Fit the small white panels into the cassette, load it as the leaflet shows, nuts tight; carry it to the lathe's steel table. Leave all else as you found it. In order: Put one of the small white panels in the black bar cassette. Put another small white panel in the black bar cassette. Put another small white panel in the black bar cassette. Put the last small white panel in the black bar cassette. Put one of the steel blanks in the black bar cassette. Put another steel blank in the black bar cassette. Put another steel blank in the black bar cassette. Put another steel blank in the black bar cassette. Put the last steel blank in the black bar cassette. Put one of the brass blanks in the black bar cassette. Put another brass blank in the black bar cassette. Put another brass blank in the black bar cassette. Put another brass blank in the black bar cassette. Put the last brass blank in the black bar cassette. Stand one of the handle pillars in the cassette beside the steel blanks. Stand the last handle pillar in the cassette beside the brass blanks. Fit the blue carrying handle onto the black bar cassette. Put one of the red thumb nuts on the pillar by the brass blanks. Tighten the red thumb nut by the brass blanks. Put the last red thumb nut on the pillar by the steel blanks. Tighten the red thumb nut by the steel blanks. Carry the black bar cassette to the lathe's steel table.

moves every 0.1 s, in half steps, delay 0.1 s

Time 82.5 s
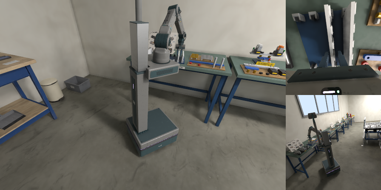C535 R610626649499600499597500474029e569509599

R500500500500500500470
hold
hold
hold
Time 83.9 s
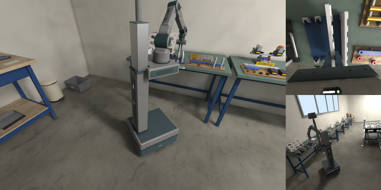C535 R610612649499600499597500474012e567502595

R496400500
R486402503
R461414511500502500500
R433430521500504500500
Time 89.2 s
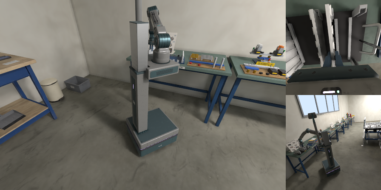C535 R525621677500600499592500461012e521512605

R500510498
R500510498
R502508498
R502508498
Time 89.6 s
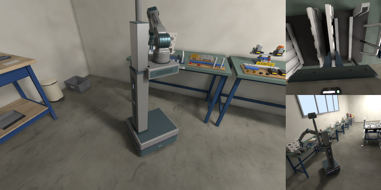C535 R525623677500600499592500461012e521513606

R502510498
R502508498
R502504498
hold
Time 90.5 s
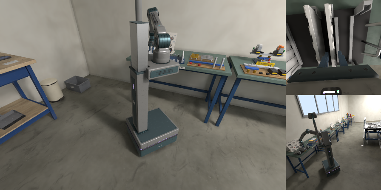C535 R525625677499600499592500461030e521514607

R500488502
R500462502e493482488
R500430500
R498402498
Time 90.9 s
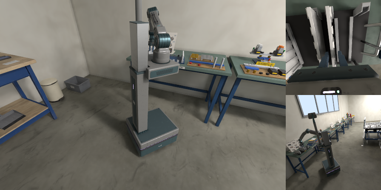C535 R525622677499600499592500461030e521513606

R516392493500498500500
R551402482
R586428476500496500500
R610464472
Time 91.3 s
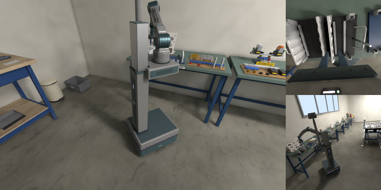C535 R529601675499600499592500462030e523501599

R622490471498496500500
R626500467498494500500
R628502463500494500500e556486492
R629502460500494500500
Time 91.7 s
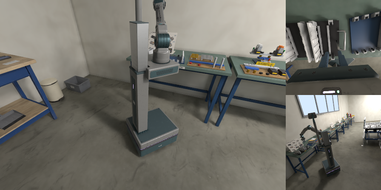C535 R554597669499600499594500465030e536495595

R628502463500494500500
R626502463500494498500
R623500461500496498500
R625498459500496500500
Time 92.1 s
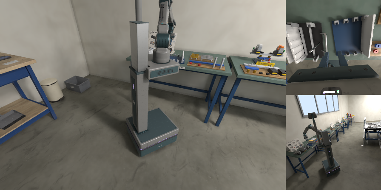C535 R581597660499600499595500469030e548493593

R627500459500494500500
R625502459500494500500
R609510462500496500500
R590524471500496498500
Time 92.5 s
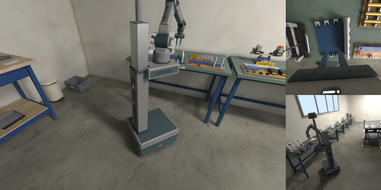C535 R607597652499600499596501473030e563495591

R565542481
R539556489e525534516
R518562493500500500500e515534519
R504556498
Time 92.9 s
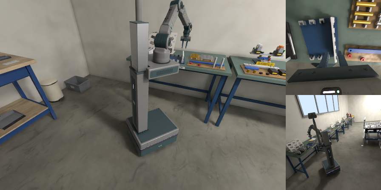C535 R622605647500600499597500475030e572501592

R500540498
R498520498
hold
R500500500
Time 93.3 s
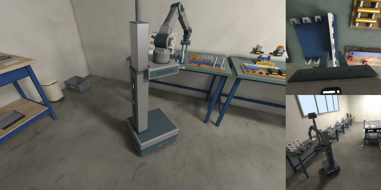C535 R622614646500600499597500475030e574505594

hold
hold
hold
R500516500
R500530502
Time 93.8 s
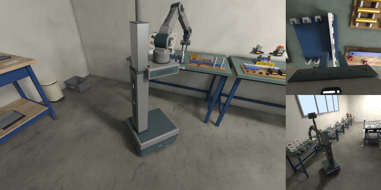C535 R622614646500600499597500475030e574505594

R500536502
R500532502
R502532500
R502528500
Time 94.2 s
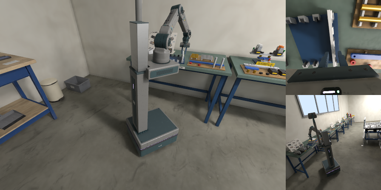C535 R622622647500600499597500475030e575509596

R502516500
hold
hold
hold
R500500500500500500470
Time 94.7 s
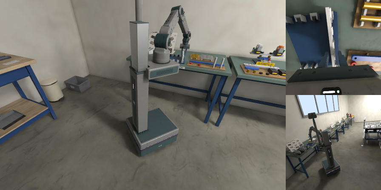C535 R623625647500600499597500475030e576511597

hold
hold
hold
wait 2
R498484498
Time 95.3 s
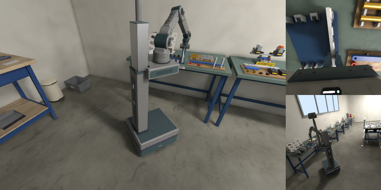C535 R623625647500600499597500475011e576511597

R498470498
R500458500
R500456500
R500448500
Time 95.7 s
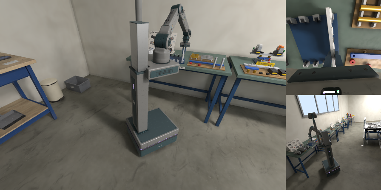C535 R623619647500600499597500475011e575508596

R500438498
R502422500
R502408502
R498398502e478460476
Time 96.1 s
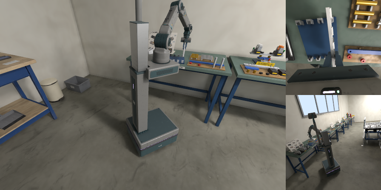C535 R623605647500600499597500475011e573502592

R490398503500496500500e474460476
R477418508500476500500
R465442513500454500500
R449468520500438500500
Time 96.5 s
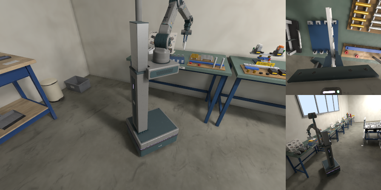C535 R620586648500600499599500486011e568494587

R439484523500428500500
R438496527500422500500
R442498528500422500500
R440500528500422502500
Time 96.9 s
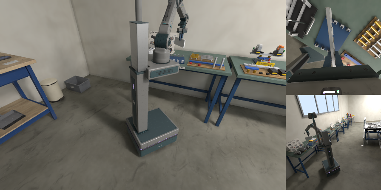C535 R608583653501600499592500538011e566490585

R434498527502422502500
R432500525502422500500e482496503
R430500525500422500500
R432500523500422500500
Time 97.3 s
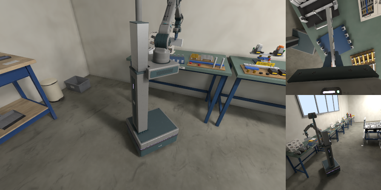C535 R595583659501600500556500583011e563490585

R436500523500422500500
R436498523500422500500
R434498527500422500500
R434498529500422502500
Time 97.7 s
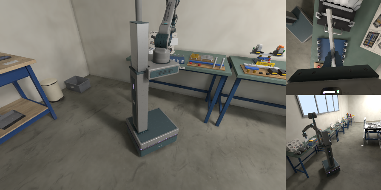C535 R582583665502600500502500600011e561490586

R436498527500424502500
R436500525502424502500
R434502523502422500500
R436500523500422500500e485512517
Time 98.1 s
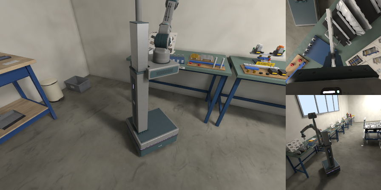C535 R568583672501600501448500585011e560492589

R437500523500424500500
R449512518500434500500
R461528513500446500500
R475548510500470502500
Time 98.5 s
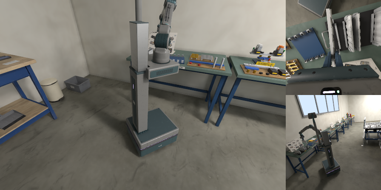C535 R555585677501600501412501548011e558495593

R484562507500490502500
R492568503
R500566500
R502560498
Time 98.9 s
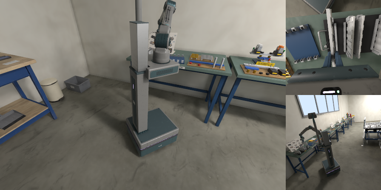C535 R552598679500600501408500540011e558501597

R502550498
R500530498
hold
hold
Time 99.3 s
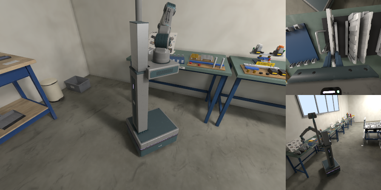C535 R552607678500600501408500540011e559505600

hold
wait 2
R498502502494498500500
R496504504490498503500
R496508504492500503500
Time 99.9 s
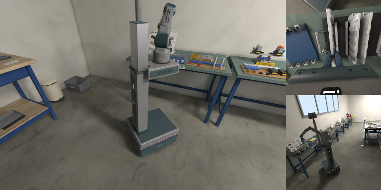C535 R552608679500600498408500539011e559506601

R498508500
R500506500
R502506502
R504504504
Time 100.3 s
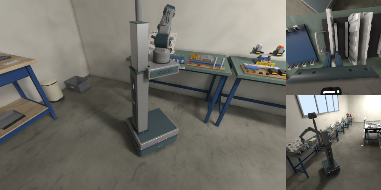C535 R552610679499600496408500539011e559509603

R502504504
R502504502504500500500
R500508502508500497500
R500508500508500497500
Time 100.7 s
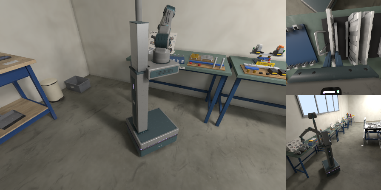C535 R552611679499600496408500539011e559510603

R500508500506500498500
R500510500504500498500
R500510500
R500510500
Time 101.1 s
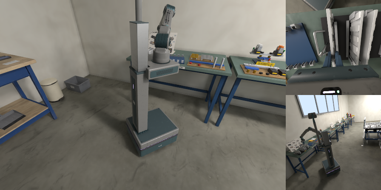C535 R552613679500600499408501539011e559509603

R500510500502500500500
R500510500
R500510500
R500510502
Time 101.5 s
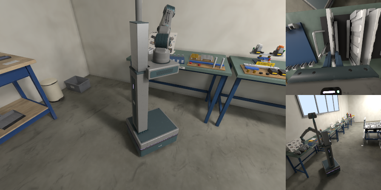C535 R552615679501600500408501539011e559510603

R500510500
R500510500
R500510500
R502508500
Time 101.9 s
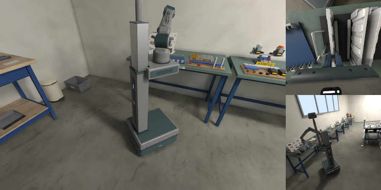C535 R552618679501600500408501539011e559511604

R502508500
R502510500
R500510500
R500510500
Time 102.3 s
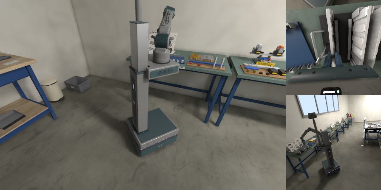C535 R552620678501600500408500539011e559512605

R500510500
R502512500
R500510500
hold
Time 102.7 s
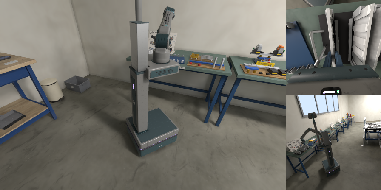C535 R552622679500600500408500539011e559514605

R500504498
hold
hold
R500498500500500500500
hold
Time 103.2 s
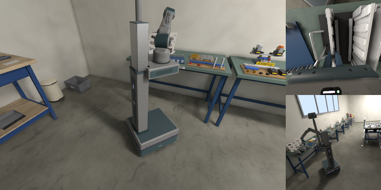C535 R552623679500600499408500539011e559514606

hold
hold
R500500498500500500515
hold
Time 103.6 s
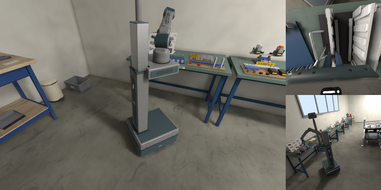C535 R552622679500600499408500539014e559514606

hold
hold
R500496500
R500474502502500500500
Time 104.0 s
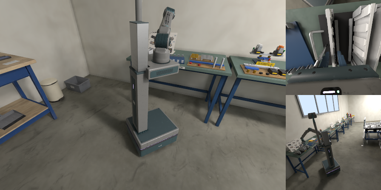C535 R552623678500600499408500539026e559514605

R498448502
R502420500
R508406493500504500500
R522412474500520500500
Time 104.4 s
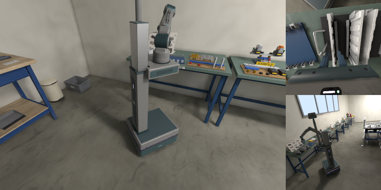C535 R552610679500600500408500540026e559509602

R537432451500542500500
R557456428498562500500
R572474412498574500500
R577490408500578500500e504442440
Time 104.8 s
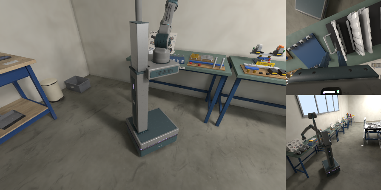C535 R561597667501600500427500568026e561496592

R579496408500580498500
R577500408500580498500
R577502408498578500500
R575500408498578500500
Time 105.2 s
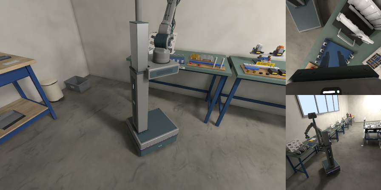C535 R578597647501600501477500597026e562485580

R575496408500580500500
R573496404500580500500
R575498402500578500500
R577500404498578500500
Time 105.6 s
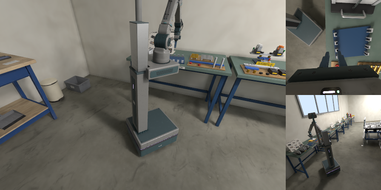C535 R594596626501600500535500594026e564478569

R579500406498578500500e506486471
R578502410498578500500
R576502412500578500500
R578506410500580500500
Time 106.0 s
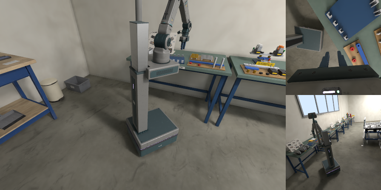C535 R609597606500600499580500560026e565475563

R579506406498580500500
R579502406498578500500
R579498408500578498500
R577500408500580498500
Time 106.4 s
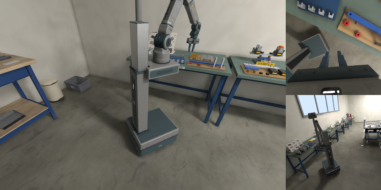C535 R625597586499600499600501505026e570475558

R577502406500580500500e532514498
R577502406498578500500
R575500404498578500500
R577498406500578500500
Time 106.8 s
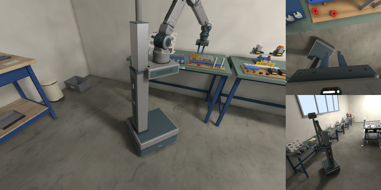C535 R640597566499600499586500449026e577477557

R579500408500578500500
R579502408500580500500
R577502408500580498500
R579496408500578498500
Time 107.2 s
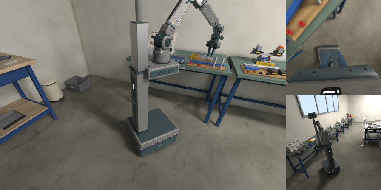C535 R656598547498600500543501410026e588483555

R579492408500578500500e560544494
R579494406500580500500
R577498404498580500500
R575500404500578500500
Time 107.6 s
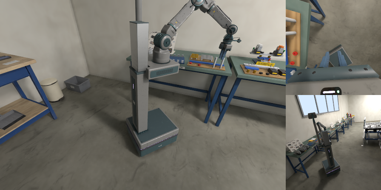C535 R673596528498600501486500401026e600492553

R573502408500578498500
R574502410500580498500
R576500414500578500500
R572500414500574500500
